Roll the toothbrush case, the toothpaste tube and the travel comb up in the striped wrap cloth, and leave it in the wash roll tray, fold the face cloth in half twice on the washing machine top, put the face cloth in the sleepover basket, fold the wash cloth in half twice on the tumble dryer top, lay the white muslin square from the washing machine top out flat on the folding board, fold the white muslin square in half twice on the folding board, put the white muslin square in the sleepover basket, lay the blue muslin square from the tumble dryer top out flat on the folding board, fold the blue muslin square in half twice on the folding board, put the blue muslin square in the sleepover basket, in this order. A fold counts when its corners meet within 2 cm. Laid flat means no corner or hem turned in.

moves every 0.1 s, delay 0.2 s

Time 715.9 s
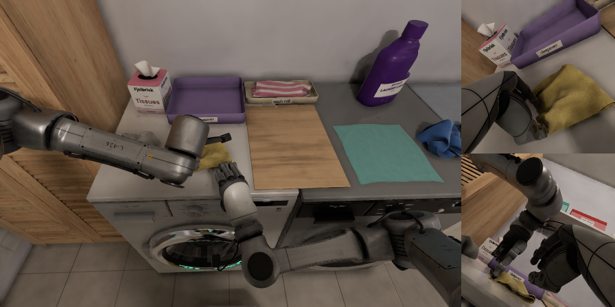C549 R493619334471540587487408538012t516537634i525565635m506565635r489565631e597618292 L471631357501600498540498409013t515469633i517427634m507453577r489457569e395561322 E500549

L499500502t499495500i500504500m500500497r500500497
Lt499498501i499502501m500500497r500499497
L500500500t499501501i499499501m500500497r500499497
Lt499502501i499498501m500499497
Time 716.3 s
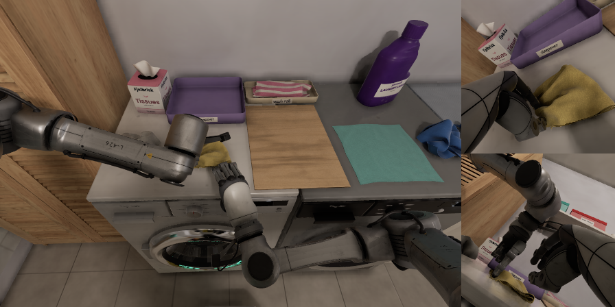C549 R493619334471540587487408538012t516537634i525565635m506565635r489565631e597618292 L470631358501600498540497409000t517460631i518436633m507453573r489457565e395561321 E500549

Lt499502501i499497501m500499499r500499499
Lt499503501i499496501m500500502r500499501
Lm500500504r500500503
Li499496502m500501504r500501504
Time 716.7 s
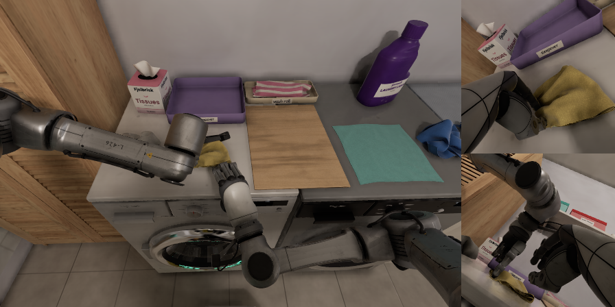C549 R493619334471540587487408538012t516537634i525565635m506565635r489565631e597618292 L470631358501600498540497409001t517462633i517436633m507452569r489455562e395561321 E500549

Lt499502501m500500504r500501504
L500501499m500500504
L500501499500500501500i500496501r500500502
L500502499501500501500t499502500i499495501m500500502r500500503
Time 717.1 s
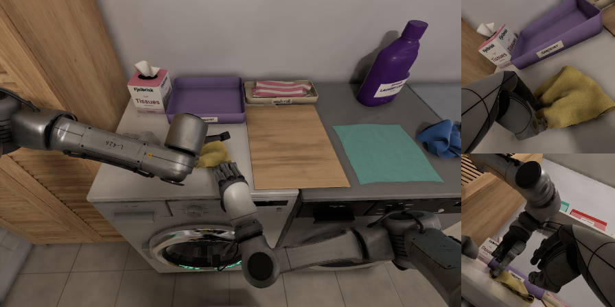C549 R493619334471540587487408538012t516537634i525565635m506565635r489565631e597618292 L470631358501600498540498409004t516464634i517435634m507453574r489456566e395560321 E500549

Lt500501500i500497501m500500502r500501503
L500501499501500500500t500501500i499498501m500500502r500501503
Lt501497500i500500501m500500503
L499502500501500501500
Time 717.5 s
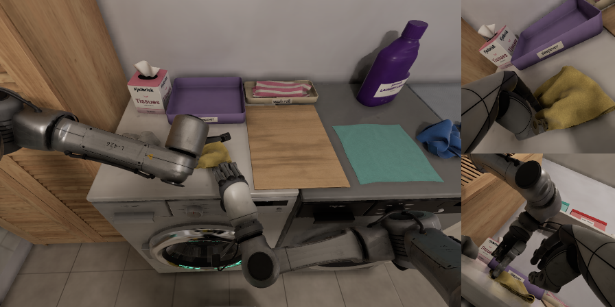C549 R493619334471540587487408538012t516537634i525565635m506565635r489565631e597618292 L470631358501600499540499408006t516466634i517435634m507453577r489456570e395561322 E500549

Lt501491498i501505499m500500499r500499498
Lt501486496i501510497m500500496r500500497
Lt501488497r500500497
Lt500494498i501506498m500500497r500500497
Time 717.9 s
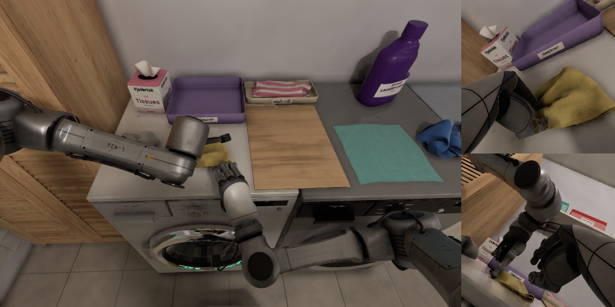C549 R493619334471540587487408538012t516537634i525565635m506565635r489565631e597618292 L470631359500600501540501408001t516462634i517437635m507453580r489457571e395561322 E500549

L500501498t500496499i501504499m500500497r500500497
Lt500493498i501507498m500500497r500500497
Lt500491497i501509497m500500497r500500497
Lt501490497i502510497m500500497r500499497
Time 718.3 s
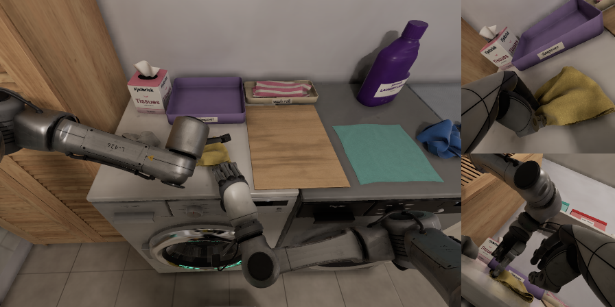C549 R493619334471540587487408538012t516537634i525565635m506565635r489565631e597618292 L470631359500600501540501408000t517458633i518440634m507453575r489456567e395561322 E500549

Lt501490497m500500497r500499497
Lt501490497m500500497
Lt500489496i501511496m500499497r500499498
Lt501489496
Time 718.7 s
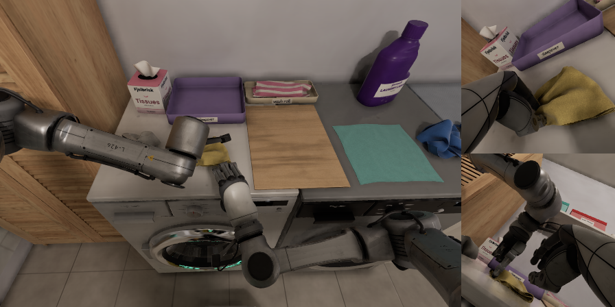C549 R493619334471540587487408538012t516537634i525565635m506565635r489565631e597618292 L470631359500600501540501408000t517458633i518440634m507453571r489456563e395561322 E500549

Lt501489496r500498499
L500501498t501489496
L500497499500500500500t501489496
L500493499t501489496
L500489499500501500500t501489496
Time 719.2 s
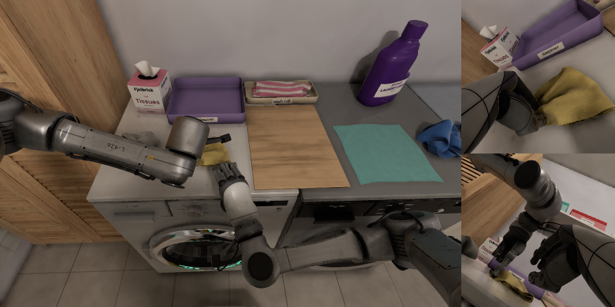C549 R493619334471540587487408538012t516537634i525565635m506565635r489565631e597618292 L470631358500600501540501408000t517458633i518440634m507452568r489454560e395561322 E500549

L499486499498503499500t501489496
L499485500497506499500t501489496
L498486501496509498500t501489496
L499489501497508498500t501489496
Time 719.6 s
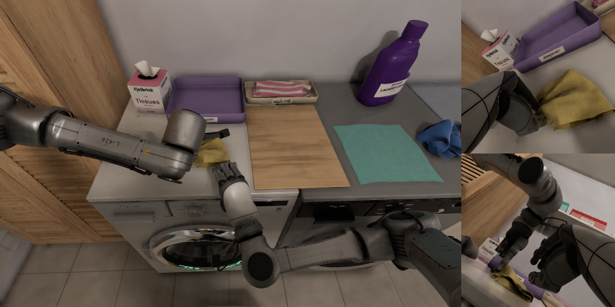C549 R493619334471540587487408538012t516537634i525565635m506565635r489565631e597618292 L470627358501600499537499407000t517458633i518440634m507452568r489453560e394559321 E500549

Lt501489496
Lt501489496
Lt501489496
Lt501489496
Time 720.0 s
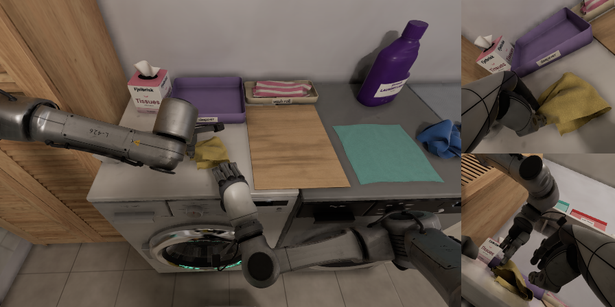C549 R493619334471540587487408538012t516537634i525565635m506565635r489565631e597618292 L470624359502600495529495404000t517457633i518440634m507452568r489453560e390555320 E500549

R505498501498497499500 Lt501489496
R512496504494493497500 L500499499t501489496
R518493507491489495500 Lt501489496
R521492508490488494500 Lt501489496
R521492507490488494500e539454509 Lt501489496
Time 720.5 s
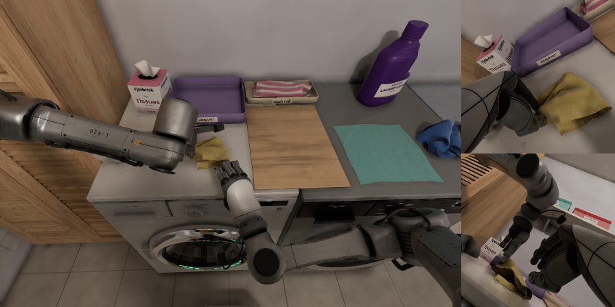C549 R495619335468544584483410541012t516537634i525565635m506565635r489565631e602614293 L470624359502600495529495405000t517457633i518440634m507452568r489453560e391555320 E500549

R520492507490488495500e537451507 Lt501489496
R519492508489488495500e534450504 Lt501489496
R519493508489488495500e532450500 Lt501489496
R516494508491488494500e525453500 Lt501489496
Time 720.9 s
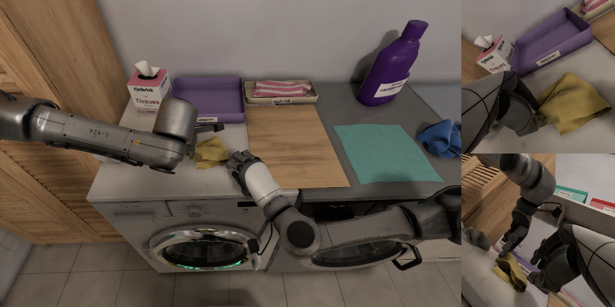C549 R503617338459559570468419549012t516537634i525565635m506565635r489565631e618596296 L470624359502600495529495405000t517457633i518440634m507452568r489453560e390555319 E500549

R509497509493487493500e517458503 Lt501489496
R503499511494487492500 Lt501489496
R500500513495487491500 Lt501489496
R500500513496487491500 Lt501489496
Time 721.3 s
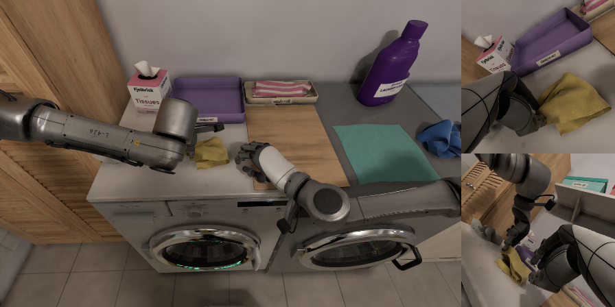C549 R509615341454571553452430552012t516537634i525565635m506565635r489565631e629576296 L470624359502600496529495405000t517457633i518440634m507452568r489453560e390555320 E500549

R499500512496486491500 Lt501489496
R499500513495486491500 Lt501489496
R499499513495486491500 Lt501489496
R498499513496487492500 Lt501489496
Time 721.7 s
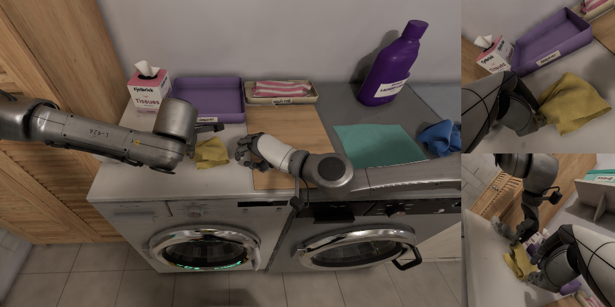C549 R509616346455580539434440545012t516537634i525565635m506565635r489565631e630565299 L470624359502600495529495405000t517457633i518440634m507452568r489453560e390555319 E500549

R498500512496487492500 Lt501489496
R498500512495487491500 Lt501489496
R498500513495487491500 Lt501489496
R498500513496487491500 Lt501489496
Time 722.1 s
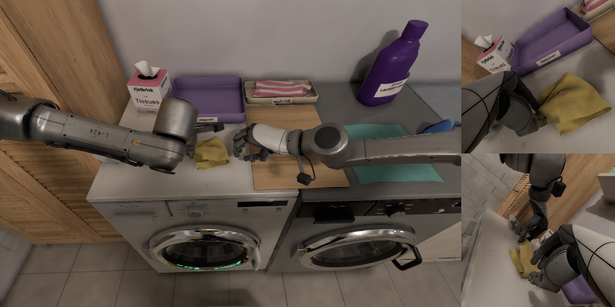C549 R509617351459588525419452534012t516537634i525565635m506565635r489565631e627558304 L470624359502600496529495405000t517457633i518440634m507452568r489453560e390555319 E500549

R498500513496486491500 Lt501489496
R498500513495486491500e479496518 Lt501489496
R497500512495487491500 Lt501489496
R494503510497488490500 Lt501489496
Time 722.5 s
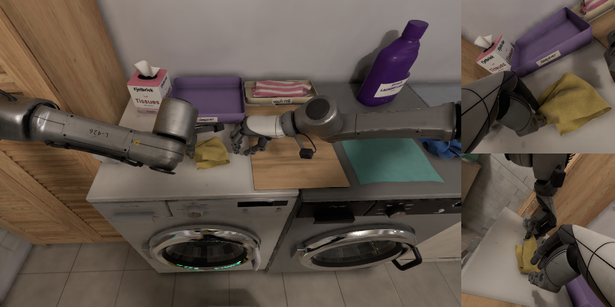C549 R508618357467594511408465520012t516537634i525565635m506565635r489565631e621554310 L470624359502600496529495405000t517457633i518440634m507452568r489453560e390554319 E500549

R487506509499488489500 Lt501489496
R482509508500488488500 Lt501489496
R480510507501489488500 Lt501489496
R482513506501490489500 Lt501489496
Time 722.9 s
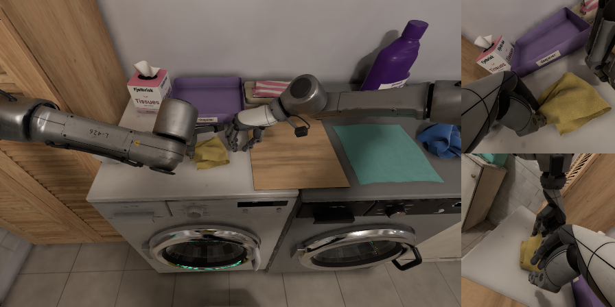C549 R506620361479598501402479503012t516537634i525565635m506565635r489565631e610551319 L470624359502600496529495405000t517457633i518440634m507452568r489453560e390555319 E500549

R486519505501492491500 Lt501489496
R491518503501495494500 Lt501489496
R496509500 Lt501489496
R499501499500499500500 Lt501489496
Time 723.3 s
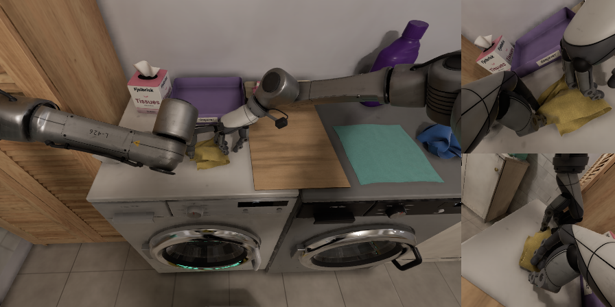C549 R500627364495600500401495488012t516537634i525565635m506565635r489565631e594549327 L470624358502600496529495405000t517457633i518440634m507452568r489453560e391555319 E500549

Lt501489496
Lt501489496
Lt501489496
R501500499 Lt501489496
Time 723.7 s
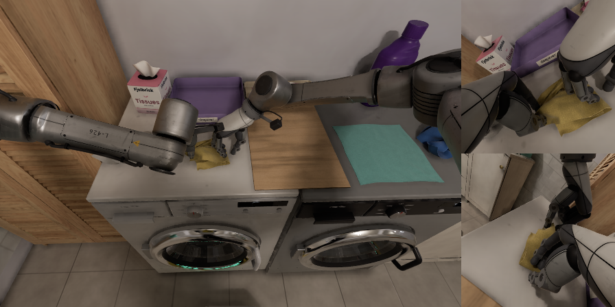C549 R498629364497600499401496486012t516537634i525565635m506565635r489565631e591550328 L470624358502600496529495405000t517457633i518440634m507452568r489453560e390555319 E500549

R501501499 Lt501489496
R500502499 Lt501489496
R500503499 Lt501489496
R500503499 Lt501489496
R500502499 Lt501489496
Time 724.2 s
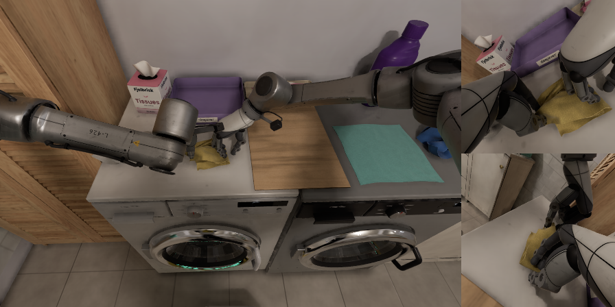C549 R498630365496600499401496486012t516537634i525565635m506565635r489565631e591551328 L470624358502600495529495405000t517457633i518440634m507452568r489453560e390555319 E500549

R500501498 Lt501489496
R500501498 Lt501489496
R501501499 Lt501489496
R501502499 Lt501489496
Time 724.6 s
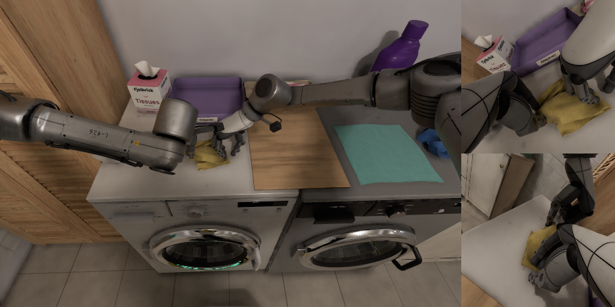C549 R498631364496600500401496486012t516537634i525565635m506565635r489565631e591551328 L470624358502600495529495405000t517457633i518440634m507452568r489453560e390555319 E500549

Lt501489496
Lt501489496
Ri500500501 Lt501489496
Lt501489496
Rm500500501 Lt501489496
Lt501489496
L501499498t501489496
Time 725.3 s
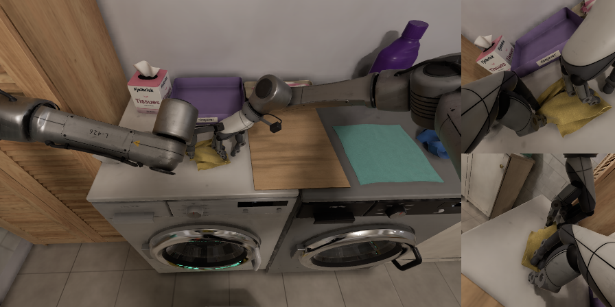C549 R498631365496600500401496486012t516537634i525564636m506565635r489565631e591552328 L470624359502600496529495405000t517457633i518440634m507452568r489453560e390555319 E500549

L503500497t501489496
Ri500501500 L504500496t501489496
L505500495t501489496
R501501499 L505500495t501489496
L505500495t501489496
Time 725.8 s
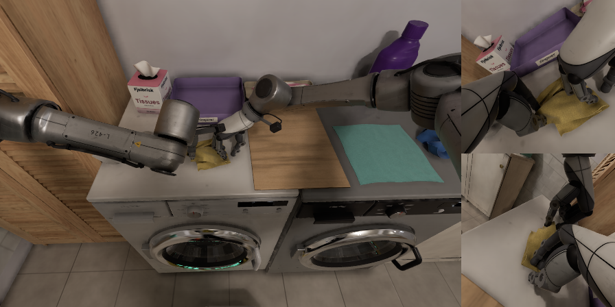C549 R498631365496600500401496486012t516537634i525564636m506564636r489565631e591552328 L471624358502600496529495405000t517457633i518440634m507452568r489453560e391555320 E500549

Ri500501500 L504500495500501501500t501489496
L504500495t501489496
L505500495t501489496
R500502499 L505501495501500500500t501489496
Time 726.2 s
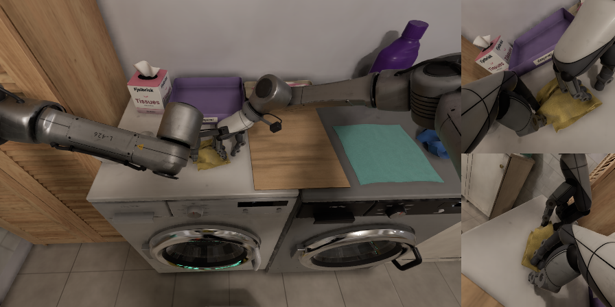C549 R498631365496600500401496486012t516537634i525564635m506565636r489565631e591552328 L472624356502600496529495404000t517457633i518440634m507452568r489453560e393556320 E500549

Rm500500499 L505502496t501489496e506502503
R501501499 L504503496501500501500t501489496e505501503
R501501499 L504503497502500501500t501489496e506503503
L503504497t501489496
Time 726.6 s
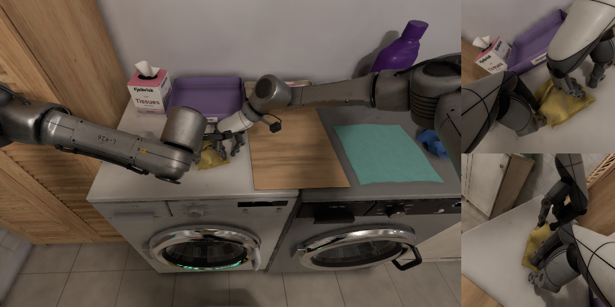C549 R498631365496600500401496486012t516537634i525564635m506564635r489565631e591552328 L474625354501600496529496404000t517457633i518440634m507452568r489453560e394557321 E500549

L502505498502500500500t501489496
Rm500500501 L501505499502500501500t501489496
L500505499503500501500t501489496
L500505499t501489496
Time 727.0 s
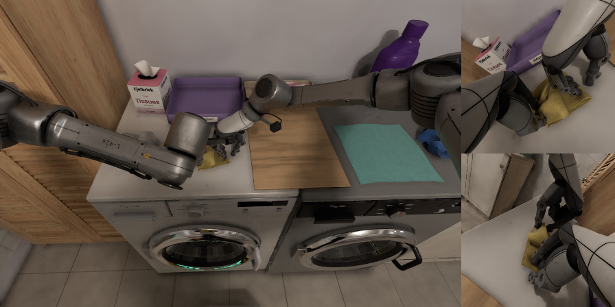C549 R498631365496600500401496486012t516537634i525565635m506565635r489565631e591552328 L475627354500600499529499404000t517457633i518440634m507452568r489453560e396558322 E500549

R500502499 L500504498502500500500t501489496
Rm500501500 Lt501489496
R501501499 Lt501489496
Lt501489496
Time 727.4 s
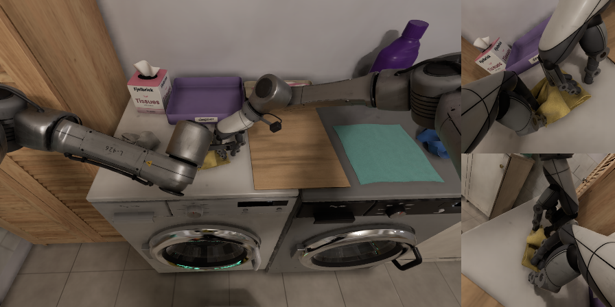C549 R498631365496600500401496486012t516537634i525564635m506564635r489565631e591552328 L475629354500600502529502404000t517457633i518440634m507452568r489453560e397560322 E500549

Lt501489496
R500502499 L502501499502500501500t501489496
L503502498504500502500t501489496
R501501499m500501501 L504503497505500502500t501489496
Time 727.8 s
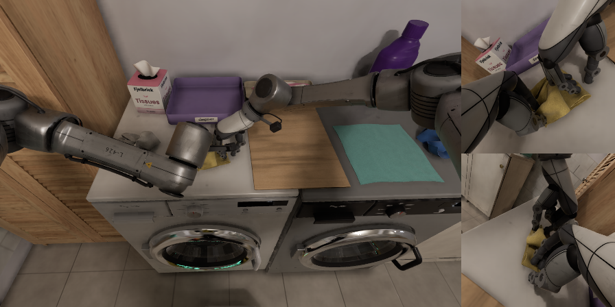C549 R498631365496600500401496486012t516537634i525565635m506565635r489565631e591552328 L476629354499600503529503404000t517457633i518440634m507452568r489453560e397561322 E500549

L503503498504500501500t501489496
L502502498t501489496
Lt501489496
Lt501489496
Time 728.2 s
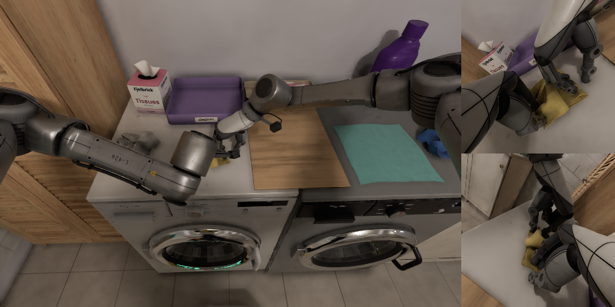C549 R498631365496600500401496486012t516537634i525565635m506565635r489565631e591552328 L477630353497600509529509405000t517457633i517440634m507452568r489453560e399563323 E500549

Lt501489496
R500502499 L500500500t501489496
L500502500t501489496
R500501499m501500501 L500504499t501489496
Ri501501501 L500504499t501489496
L500504500t501489496
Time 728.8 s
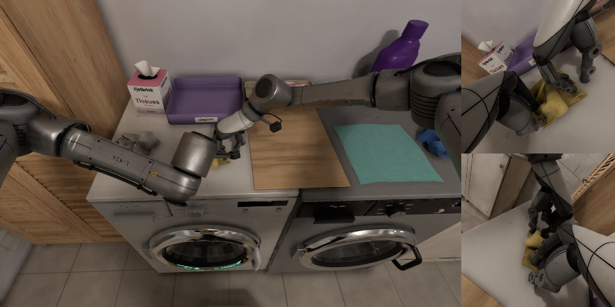C549 R498631365496600500401496486012t516537634i525565635m506565635r489565631e591552328 L477631353497600509529509405000t517457633i517440634m507452568r489453560e399564323 E500549

Rm500501500 Lt501489496
L500503499t501489496
R500502499i500501500 Lt501489496
Rm499501500 Lt501489497
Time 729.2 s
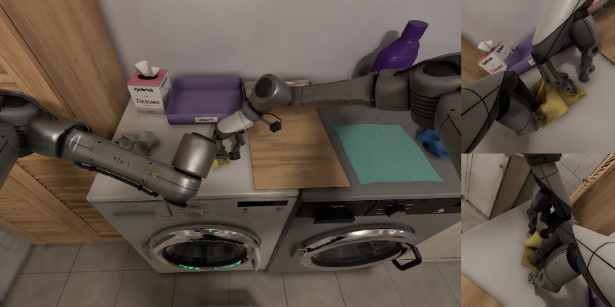C549 R498631365496600500401496486012t516537634i525564636m507564635r489565631e591552328 L477631354497600509529509405000t517457633i517440635m507452568r489453560e399564323 E500549

Lt501489497
L500502499t501489496
Lt501489496
Ri500502500 Lt501489496i502512496
Lt501489496
Lt501489496
R500500499500500499500 Lt501489496
R500500499501500497500i500501501 Lt501489496
R500501499501500496500 Lt501489496
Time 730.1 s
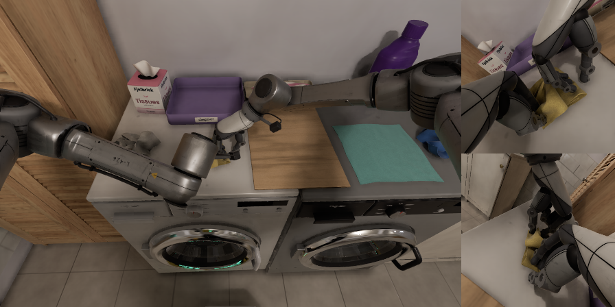C549 R498631365496600500401496486012t516537634i525565635m506565635r489565631e591552328 L477631354497600509529509405000t517457633i517440635m507452568r489453560e399564323 E500549

R500500499501500495500 Lt501489496
Rm501500501 Lt501489496
R500501499 Lt501489496
Lt501489496
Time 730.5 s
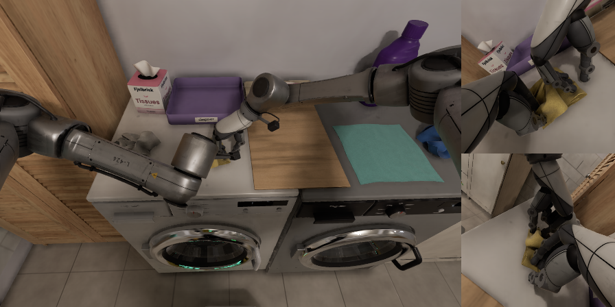C549 R498631365501600500401501486013t516537634i525565636m506565635r489565631e589549329 L477631354497600509529509405000t517457633i517440635m507452568r489453560e399564323 E500549

R500501499500500499500 Lt501489496
Lt501489496
Lt501489496
R501501500i500501500m499501500 Lt501489496
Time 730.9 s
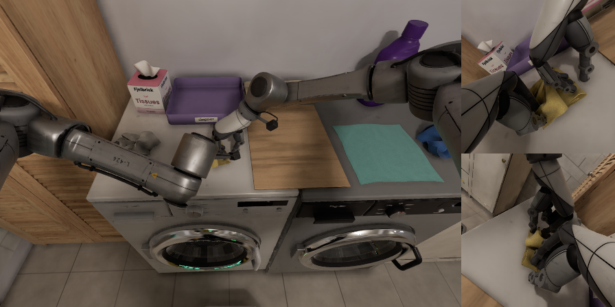C549 R498631365502600501401502486012t516537634i525565636m507565636r489565631e588548329 L477631353497600509529509405000t517457633i517440635m507452568r489453560e399564323 E500549

Lt501489496
R502500499 Lt501489496
R503500499 Lt501489496
R504500500 Lt501489496
R505500500 Lt501489496
R505500500m500500499 Lt501489496
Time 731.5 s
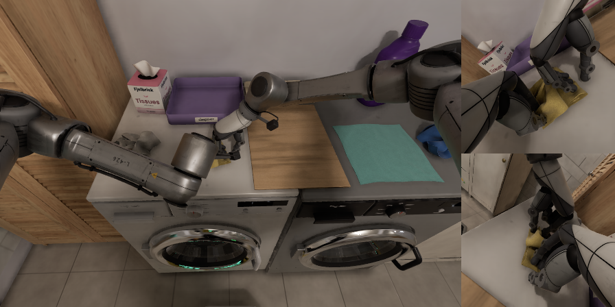C549 R499631365503600501401503486013t516537634i525565636m506565636r489565631e589548329 L477631353497600509529509405000t517457633i517440635m507452568r489453560e399564323 E500549

R505499500i500499500 Lt501489496
R504500500 Lt501489496
R504500500m501499500 Lt501489496
R504499500 Lt501489496
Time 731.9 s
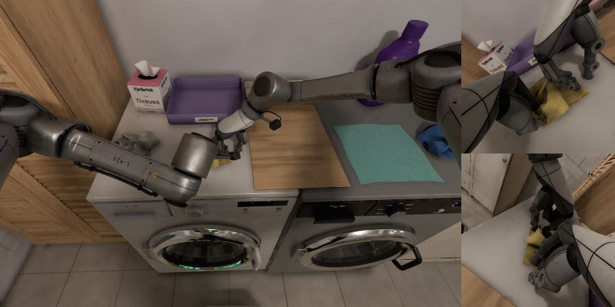C549 R501631365503600501401503486013t516537634i525566636m506565635r489565631e590548329 L477631353497600509529509405000t517457633i517440635m507452568r489453560e399564323 E500549

R505499500 Lt501489496
Lt501489496
R502500499 Lt501489496
Lt501489496
